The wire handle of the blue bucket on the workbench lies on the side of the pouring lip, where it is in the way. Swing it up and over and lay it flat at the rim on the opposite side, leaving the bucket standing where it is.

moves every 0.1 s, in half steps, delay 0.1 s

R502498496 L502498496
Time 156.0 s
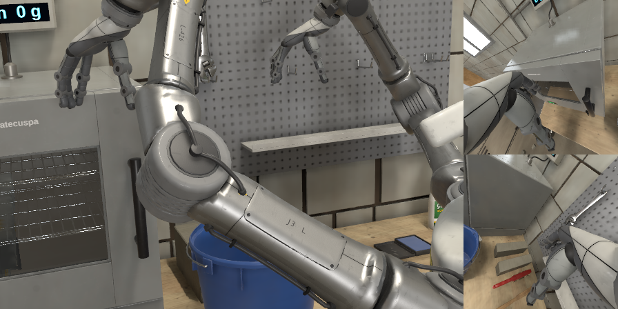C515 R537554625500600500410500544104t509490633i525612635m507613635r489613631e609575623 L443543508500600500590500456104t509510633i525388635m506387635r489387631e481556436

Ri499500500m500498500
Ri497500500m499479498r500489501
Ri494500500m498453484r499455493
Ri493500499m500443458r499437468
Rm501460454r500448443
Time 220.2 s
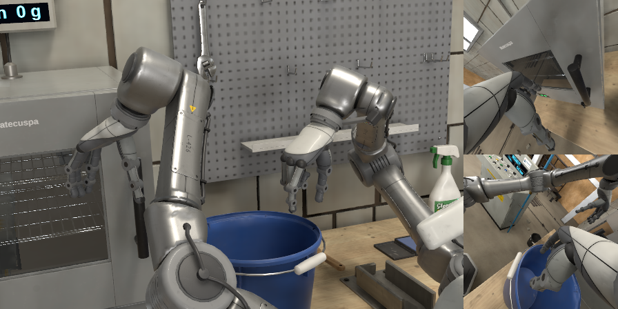C515 R531601536496600504422500437042t512511635i516591636m507547580r489544571e581604613 L443584508500600500590500456104t509510633i525388635m506387635r489387631e481596436

R511480538500510500500t498489500i500510500
R511478538500512500500t498489500i500510500
R512478541500512500500t498490499i500510499
R513476543500514500500t499493499i500507499
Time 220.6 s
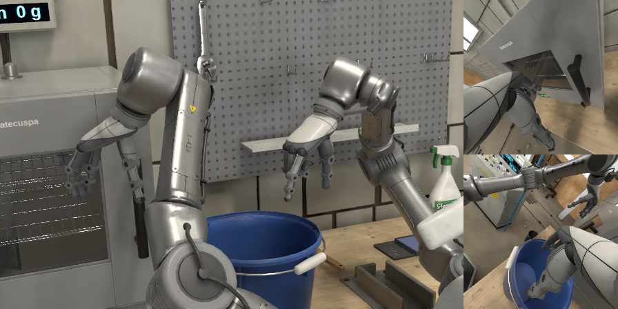C515 R532597544497600503418499443064t510497634i516605636m507547580r489544571e587604615 L443584508500600500590500456104t509510633i525388635m506387635r489387631e481596436

R514476546501514498500
R515474549499514497500
R515476549498514499500
R513476548500514500500
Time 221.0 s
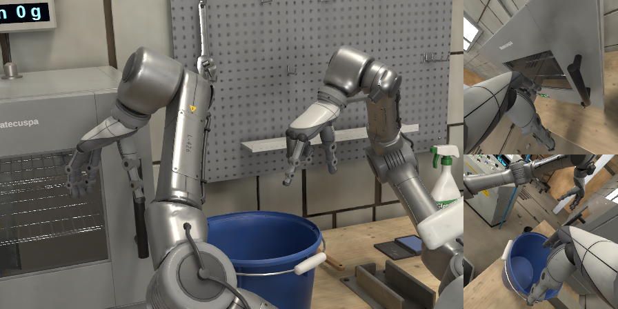C515 R535592555499600502412500452073t509490633i516610635m507547580r489544571e594604617 L443584508500600500590500456104t509510633i525388635m506387635r489387631e481596436

R514474546500514500500
R513474543501514498500
R511476543501512498500e529488498
R510478540500512500500e537486497
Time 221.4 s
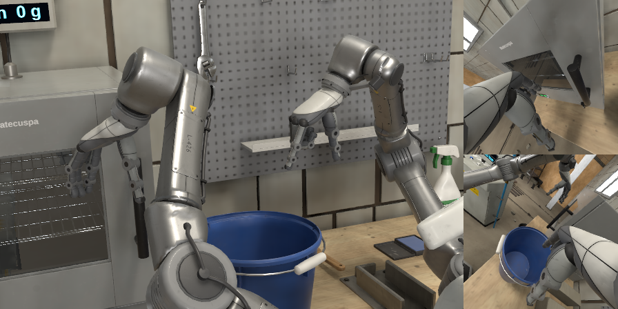C515 R537587564499600501408499460073t509490633i516610635m507547580r489544571e597604617 L443584508500600500590500456104t509510633i525388635m506387635r489387631e481596436

R510480536500512500500e529490498
R511482534500510500500e518494499
R508482530500508500500e519492498
R508484526500508500500e520492496
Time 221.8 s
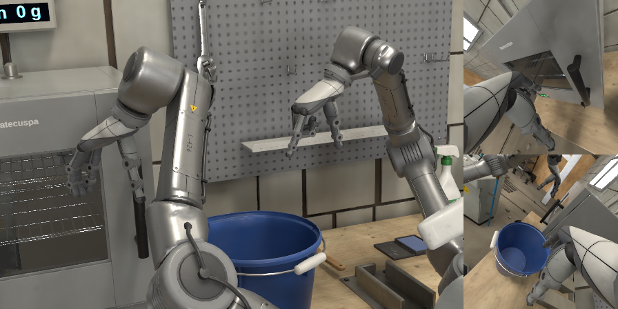C515 R539584573500600501405500467073t509490633i516610635m507547580r489544571e604601617 L443583508500600500590500456104t509510633i525388635m506387635r489387631e481596436

R508486521500508500500e515492496
R508486517500506500500
R507488514500506500500
R503490512
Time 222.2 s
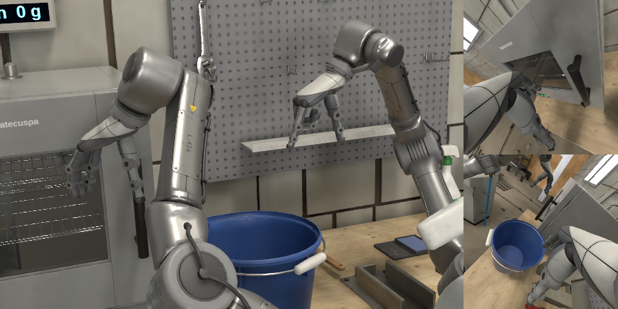C515 R541581578500600500404500473073t509490633i516610635m507547580r489544571e608599616 L443583508500600500590500456104t509510633i525388635m506387635r489387631e481596437

R504492511502504501500
R503494508
R505494504500502500500
hold
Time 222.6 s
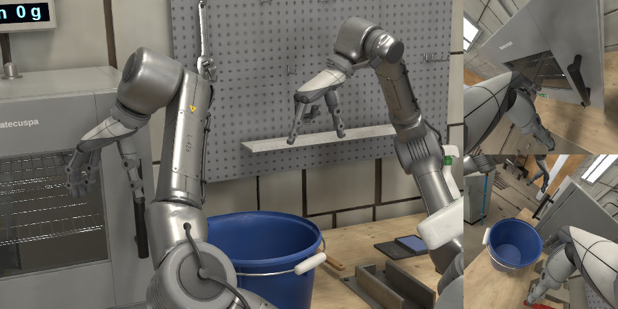C515 R541579581500600500403500475073t509490633i516610635m507547580r489544571e608599616 L443584508500600500590500456104t509510633i525388635m506387635r489387631e481596437

R503496499
hold
hold
hold
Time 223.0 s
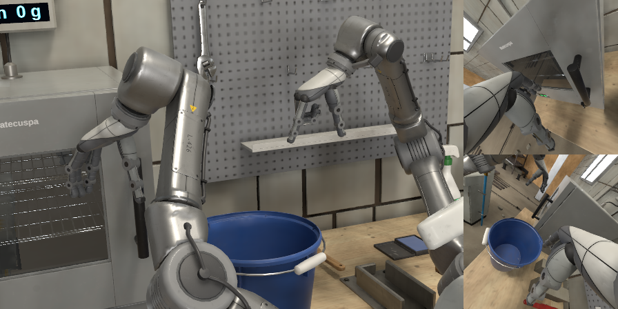C515 R541579582500600500403500475073t509490633i516610635m507547580r489544571e608599616 L443584508500600500590500456104t509510633i525388635m506387635r489387631e481596437

hold
R501498494
hold
hold
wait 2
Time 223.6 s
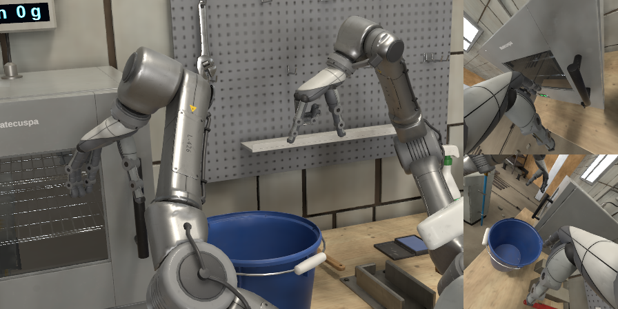C515 R541579581500600500403500475073t509490633i516610635m507547580r489544571e608599616 L443584508500600500590500456104t509510633i525388635m506387635r489387631e481596437

hold
hold
hold
hold
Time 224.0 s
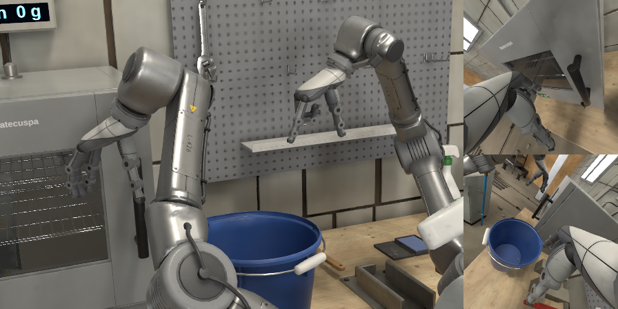C515 R541579581500600500403500475073t509490633i516610635m507547580r489544571e608599616 L443584508500600500590500456104t509510633i525388635m506387635r489387631e481596437

hold
hold
hold
hold
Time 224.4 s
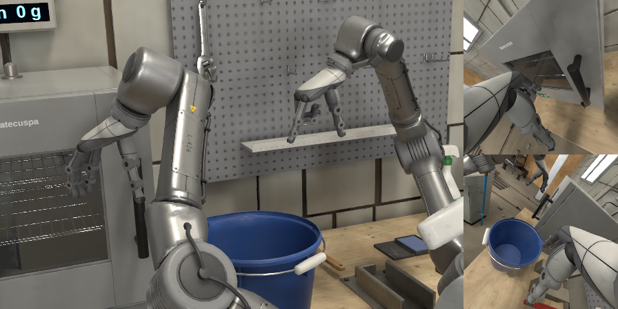C515 R541579581500600500403500475073t509490633i516610635m507547580r489544571e608599616 L443584508500600500590500456104t509510633i525388635m506387635r489387631e481596437

done
